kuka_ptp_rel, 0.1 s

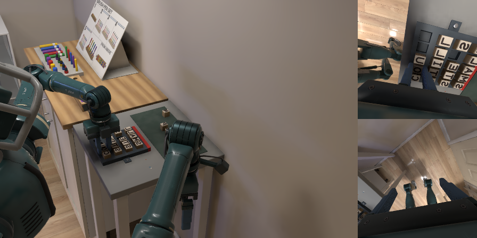R joints 100 18 -72 80 -83 113 -115, 478 -65 169, 0 0 -100, 0 -100 0, 110. L joints 68 95 -59 138 -82 94 -25, 273 346 29, 0 0 -100, 93 36 0, 23. Torso joints 301. Base. Camera 359 -667 837, 14 82 -56, 99 -14 3

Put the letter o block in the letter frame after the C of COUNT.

L: GRIP(37.9)
